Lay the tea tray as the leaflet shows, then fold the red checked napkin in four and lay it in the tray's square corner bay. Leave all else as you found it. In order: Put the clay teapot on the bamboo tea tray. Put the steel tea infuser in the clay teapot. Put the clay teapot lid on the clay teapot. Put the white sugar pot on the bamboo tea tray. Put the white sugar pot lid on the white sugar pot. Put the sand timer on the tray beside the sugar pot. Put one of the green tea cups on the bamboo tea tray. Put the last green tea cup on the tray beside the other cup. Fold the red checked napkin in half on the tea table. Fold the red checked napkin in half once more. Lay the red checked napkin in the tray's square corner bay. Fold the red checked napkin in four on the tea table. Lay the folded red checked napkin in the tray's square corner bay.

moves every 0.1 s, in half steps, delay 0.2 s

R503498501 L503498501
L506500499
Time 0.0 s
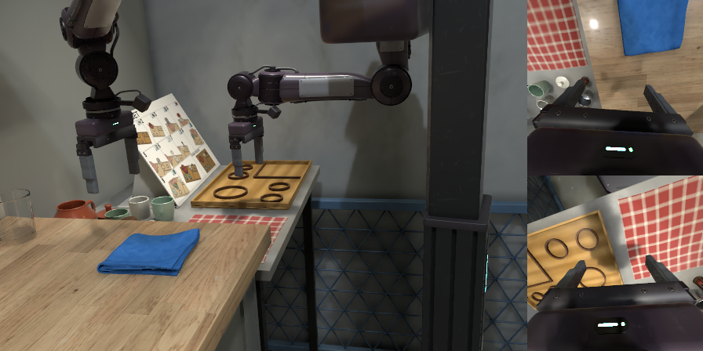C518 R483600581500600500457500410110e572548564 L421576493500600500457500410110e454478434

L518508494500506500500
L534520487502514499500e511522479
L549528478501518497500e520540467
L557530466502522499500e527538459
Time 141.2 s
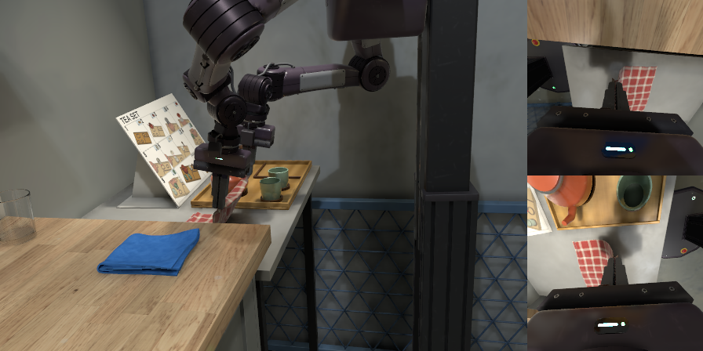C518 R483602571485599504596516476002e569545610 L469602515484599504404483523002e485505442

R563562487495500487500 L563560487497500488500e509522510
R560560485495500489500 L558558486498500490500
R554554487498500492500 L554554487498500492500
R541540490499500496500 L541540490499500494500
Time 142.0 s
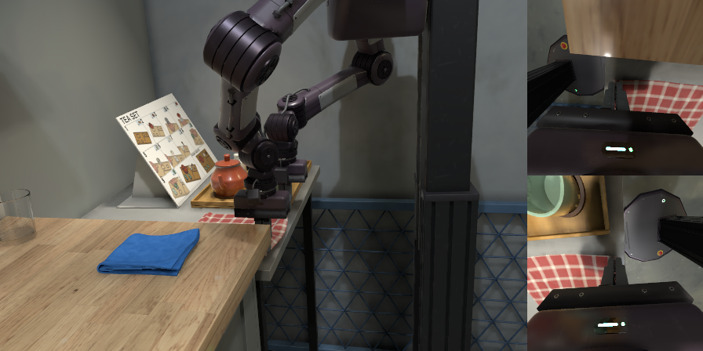C518 R505625565500600500597500476002e572542616 L491626509499600500403499524002e490515445

hold
hold
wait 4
R487490505 L486486503
R469476509 L471472507
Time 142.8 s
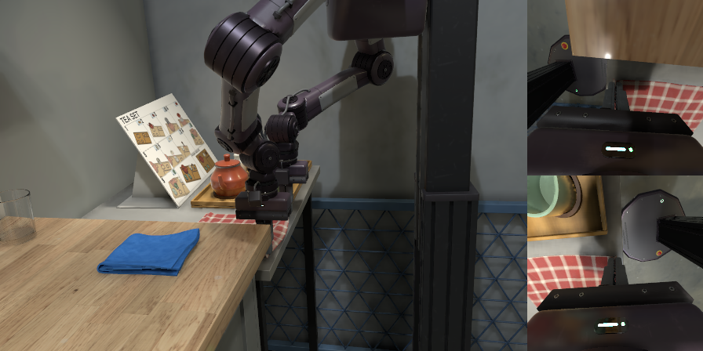C518 R506626565500600500597500476002e572542616 L492626509500600500403500524002e490515445

R455458511 L454456513
R446446515 L444444516
R439442519 L438440517
R435444520 L436444518e471472517
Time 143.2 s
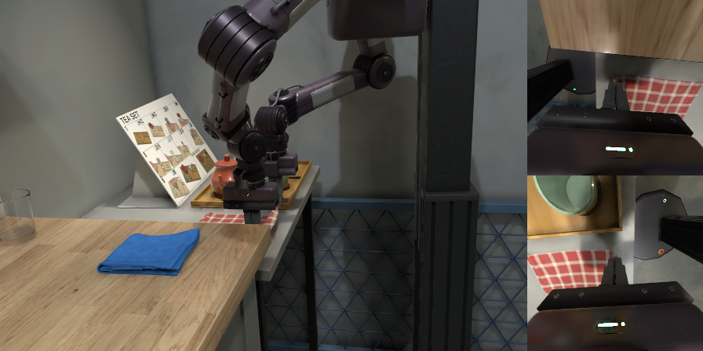C518 R498619567500600500597500476002e572544611 L483619511499600500403499524002e488513445

R431458521 L429458519e469476526
R425476522 L423474521
R423504523 L423504521
R427530520 L427530520
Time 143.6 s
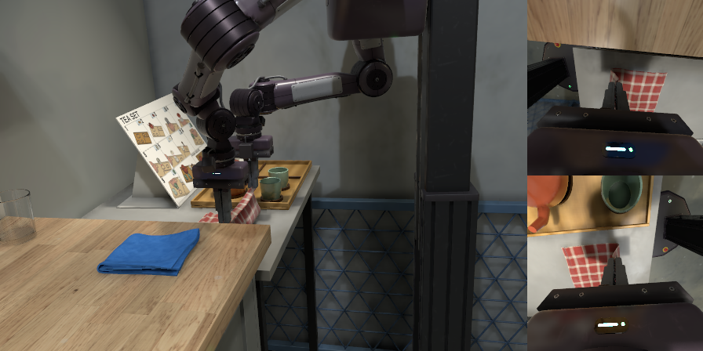C518 R483609572501600500597499476002e567547595 L468608515499600500403499524002e483507449

R431546521 L431546521
R437552519 L437552519500500500500
R445556518 L444556516
R454556513 L451556512
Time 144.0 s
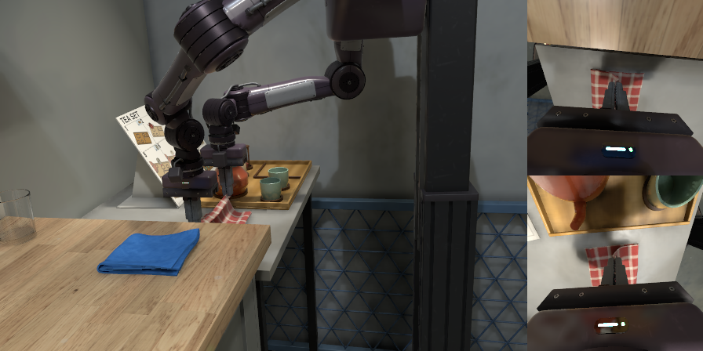C518 R466616576501600500597499476002e550547597 L451616519500600500403500524002e479509459

R471544509 L471544507
R487528507499500502528 L486528503500500502528
R497512503 L496512501
R502502500500500502500
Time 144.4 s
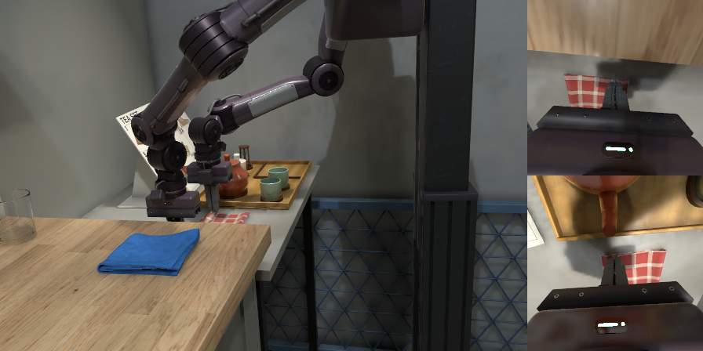C518 R457627579501600500597499476002e537545602 L442627522501600500403501524002e478513473

hold
R502500500
hold
hold
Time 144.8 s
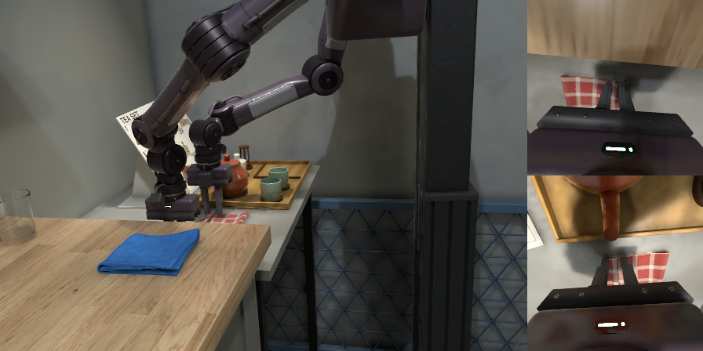C518 R457628579500600500597500476030e536544603 L442628522500600500403500524020e479514474

hold
R502494500 L504496499
R503480497 L504482499
R502466493500502500500 L502464500500500500511
